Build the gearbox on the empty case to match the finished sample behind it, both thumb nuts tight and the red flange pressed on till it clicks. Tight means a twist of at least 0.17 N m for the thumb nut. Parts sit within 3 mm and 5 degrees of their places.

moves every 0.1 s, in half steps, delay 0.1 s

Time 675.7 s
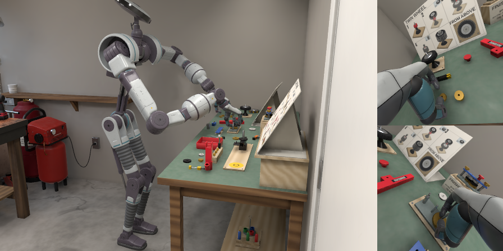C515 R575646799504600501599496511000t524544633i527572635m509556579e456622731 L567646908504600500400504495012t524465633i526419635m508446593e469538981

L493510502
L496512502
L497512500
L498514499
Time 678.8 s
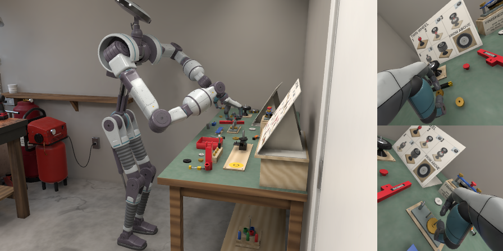C515 R575633799504600501599496511006t524539633i526577636m509554591e459619730 L567634903516599503401516501005t524460633i528424635m509446582e468531982

R479446465501504493500 L506454399503514471500
R461474431501510486500e444514442 L508470393501514470500t502486494m500498499
R445494403502514481500e410524424 L507484384500514472500
R440498394502514478500e396522422 L508490383497514475500
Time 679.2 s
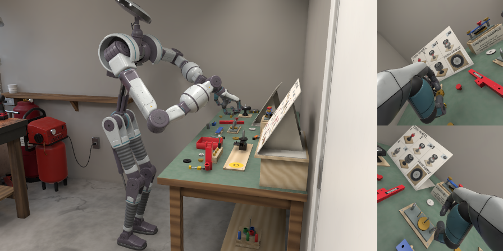C515 R570623790511599501599489507006t524539633i526577636m509554592e457619725 L569625883536593503407536511005t524460633i528424635m509445579e470542980

R438502392501514480500e386518427 L510496381496516483500
R440504397501514480500e384514430 L514502385497516495500
R442504398499514479500e383506435 L516502386496514507500
R440506397498514480500 L517502385499514517500
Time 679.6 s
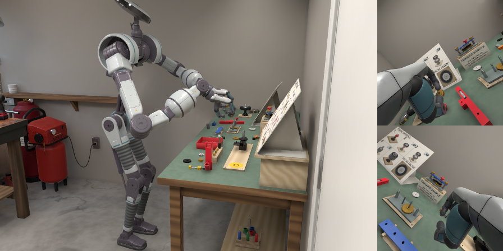C515 R558623769526597500597474497006t524539633i526577636m509554593e435622709 L571623859544590497412543520006t524460633i528424635m509444579e474567972

R440504394497514482500 L518496383499514523500e572566422
R440504394495516481500 L518498383501514527500
R440504397495516481500 L517498385504514529500
R442504398494514482500 L517500385506514531500
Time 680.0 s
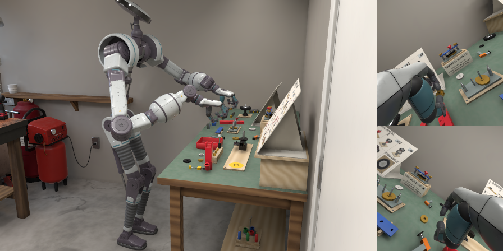C515 R545623744540591494590459486006t524539633i526577636m509554593e404621696 L575624832524597494408525530005t524460633i528424635m509444579e492585951

R443502396493514489500e399470456 L517502385507514529500
R443504396495516496500e415462456 L518508390508514528500
R446502396497516500500 L512526419506510521500
R446502396497516503500 L507546454505506512500
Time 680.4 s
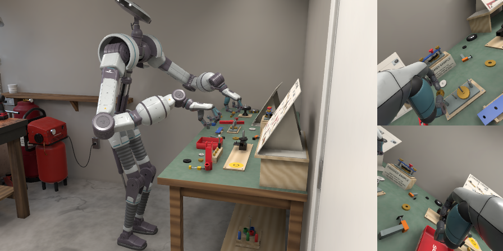C515 R535623725544589487587455479006t524539633i526577636m509554593e389616689 L577625813507600497408507539005t524460633i528424635m509444579e504591933

R444498397498516509500 L500558484e500516482
R445496400500516513500 L500550497
R448496396502516517500e458424445 L500530503
R448502393505516519500
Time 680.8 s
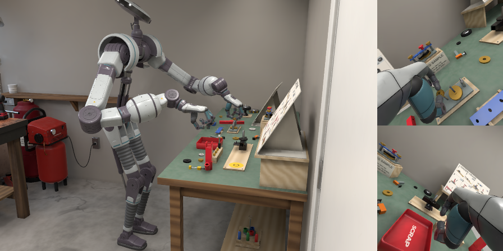C515 R523623704537591483587460470006t524539633i526577636m509554593e376605680 L577635809503600499409503540005t524460633i528424635m509444579e507594926

R449500391508516519500
R447504394509514520500
R447506394510514519500
R448510396510516519500
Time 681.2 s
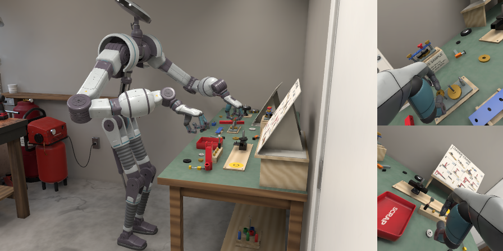C515 R512624682522596485588474460006t524539633i526577636m509554593e367588670 L577636809503600499408503540005t524460633i528424635m509444579e506595926

R452526398512516517500e470430473
R455542404512514517500e475444480
R462564420513514516500e486474491
R473580442513514513500e497506503
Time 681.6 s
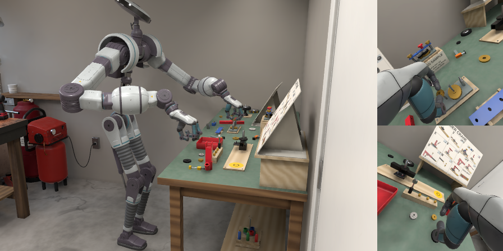C515 R502631662509599492585488449006t524539633i526577636m509554593e360574664 L577636809503600499408504540005t524460633i528424635m509444579e506595926

R484576466508510509500 Lt503486493m500500499
R494562485505506507500 L502498501
R497538497
R500514500
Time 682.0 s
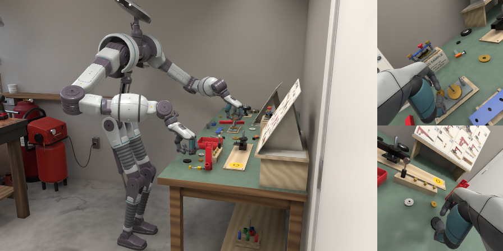C515 R499645656503600499582497443006t524539633i526577636m509554593e360577665 L577636809503600499408504540006t525460633i528424635m509444578e506595926

hold
hold
hold
L503498500
L506496499
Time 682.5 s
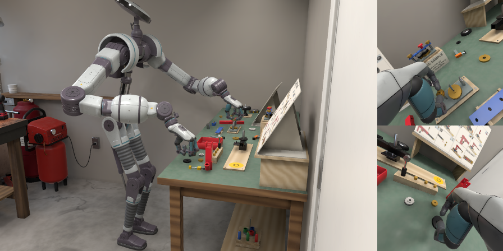C515 R499646656503600498582497443006t524539633i526577636m509554593e361578666 L577636809503600499408504540006t525460633i528424635m509444578e506595926

L504500501
L502504501
L500508500
L500506500
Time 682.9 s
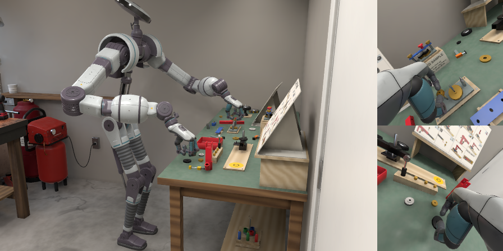C515 R499646656503600498582497443006t524539633i526577636m509554593e361578666 L578636809503600499408503540006t525460633i528424635m509444578e506595926

L500508500
L500508500
L500508500
L500508500
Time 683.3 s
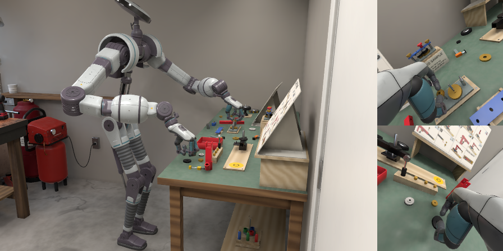C515 R499646656503600498582497443006t524539633i526577636m509554593e361578666 L578638809503600499408504540006t525460633i528424635m509444578e506595926

L500508500
L500510500
L500512500
L500514500
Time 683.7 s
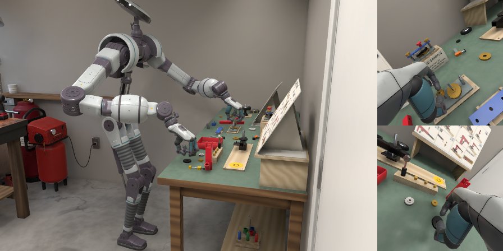C515 R499646656503600498582497443006t524539633i526577636m509554593e361578666 L578639809503600499408504540006t525460633i528424635m509444578e505596926

L499516502
L499516502
L500516500
L500512500
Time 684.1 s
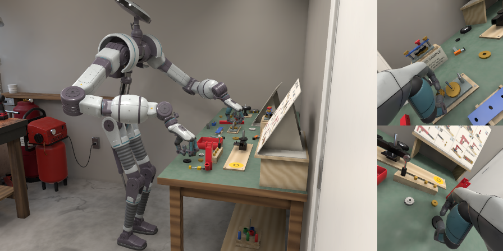C515 R499646656503600498582497443006t524539633i526577636m509554593e361578666 L578642809503600499408503540005t525460633i528424636m509444578e505597926

L499512502
L499512502
L500514500
L500514500
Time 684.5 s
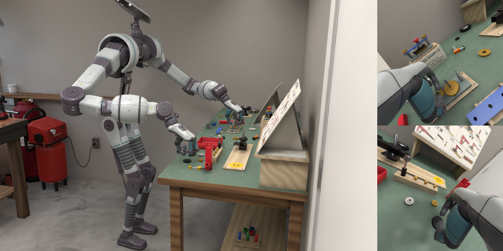C515 R499646656503600498582497443006t524539633i526577636m509554593e361578666 L578644809503600499408503540005t525460633i528424636m509444578e504598926

L500512500
L500510500
L499510502
hold
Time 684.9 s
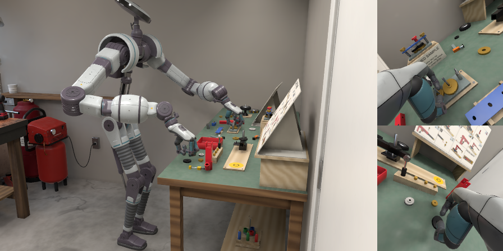C515 R499646656503600498582497443006t524539633i526577636m509554593e361578666 L578647809503600499408503540005t525460633i528424636m509444578e503599925

L500508500t502487495i501515492
hold
hold
hold
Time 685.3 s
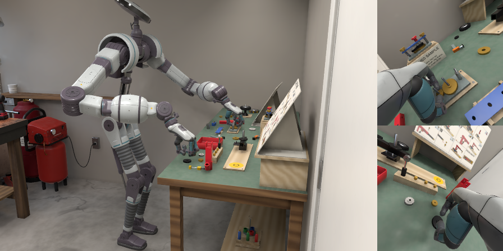C515 R499646656503600498582497443006t524539633i526577636m509554593e361578666 L578647809503600499408504540006t525460633i526424635m509444578e503599925

R501504498 L499506502
R501510498
R501512498
R501512498
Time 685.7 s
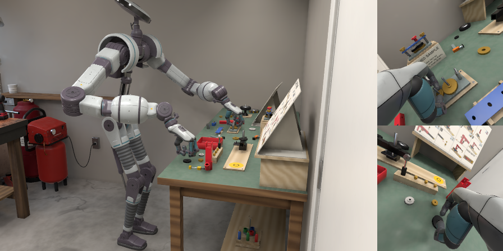C515 R499647656503600498582497443006t524539633i526577636m509554593e361579666 L578647809503600499408504540006t525460633i526424635m509444578e503599925

R500512497
R500512500
R500512500
R502512501
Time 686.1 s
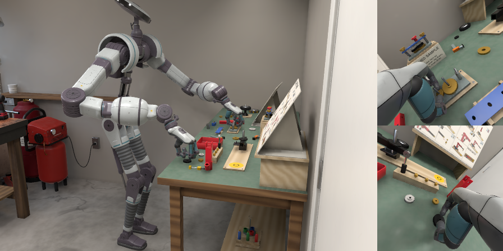C515 R499649656503600498582497443006t524539633i526577636m509554593e361580667 L578647809503600499408504540006t525460633i526424635m509444578e503599925

R500512500
R500508500
hold
R500500500 L500500500
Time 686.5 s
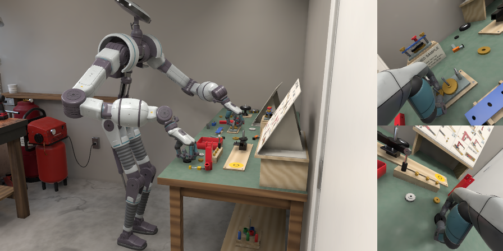C515 R499651656503600498582497443006t524539633i526577635m509554593e361581667 L578647809503600499408504540006t525460633i526424635m509444578e503599925

hold
hold
hold
hold
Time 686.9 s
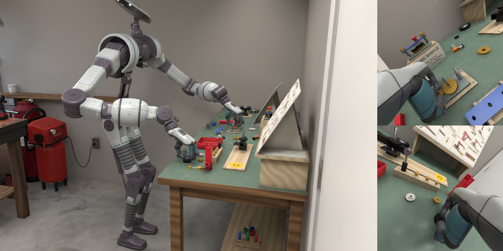C515 R499651656503600498582497443006t524539633i526577635m509554593e361581667 L578647809503600499408503540006t525460633i526424635m509444578e503599925

hold
R500500500
R500496500498502499500
R500494500i500501500
R499496502500500500500
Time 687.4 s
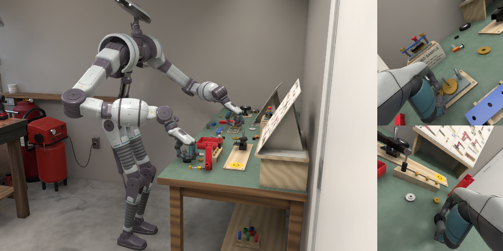C515 R499651656503600498582496443006t524539633i526577635m509554593e361581668 L578647809503600499408503540006t525460633i526424635m509444578e503599925

R500500500
R500506500
R500508500i500499500
hold
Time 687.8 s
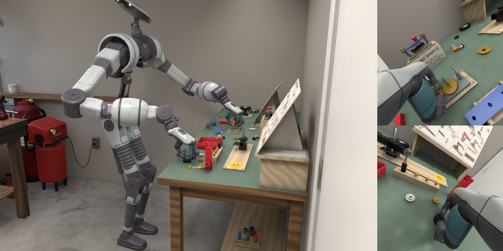C515 R499651656503600498582496443006t524539633i526578635m509554593e361581667 L578647809503600499408503540006t525460633i526424635m509444578e503599925

R500502500
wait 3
R500496500
R500494500
R500496500
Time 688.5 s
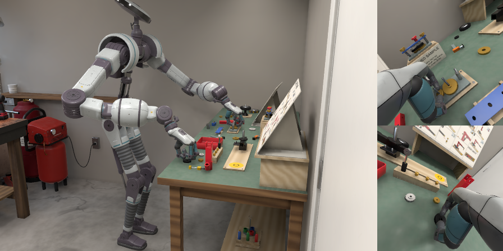C515 R499651656503600498582496443006t524539633i526577635m509554593e361582668 L578647809503600499408503540006t525460633i526424635m509444578e503599925

R499502502
R499506502
R500508500
hold
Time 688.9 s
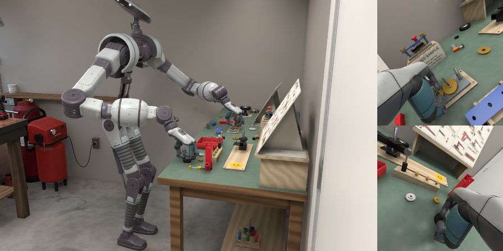C515 R499651656503600498582496443006t524539633i526577635m509554593e361582668 L578647809503600499408503540006t525460633i526424635m509444578e503599925

R500500500 L500500500
hold
Ri500501500
Ri500501501
Lt501487494i503515491
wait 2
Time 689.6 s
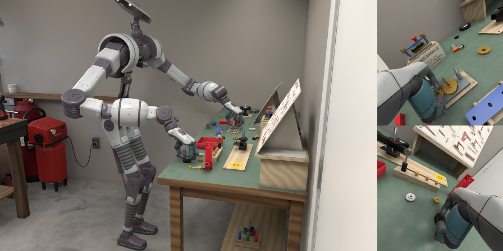C515 R499651656503600498582496443006t524539633i527577635m509554593e361582668 L578647809503600499408503540006t525460633i526424635m509444578e503599925

Lt501487495i503514492
Rt500504500i500496500 Lt500494498i501507497
R500502500t500505500i500495500 Lt500501500i500501500
Ri501495500 Li500499500
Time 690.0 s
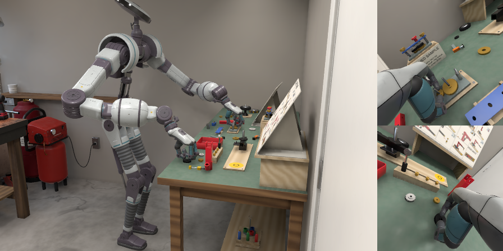C515 R499651656503600498582496443003t524541633i527575636m509554593e361582668 L578647809503600499408503540006t525460633i526424635m509444578e503599925

Rt500503500i501495500 Lt500501500
Rt500499500i500499500 Lt500501500i500498500
Rt500503498i500496498m500500499 Lt500502500i499498500
Rt501507496i501493496m500499496 Lt500503500i499496500
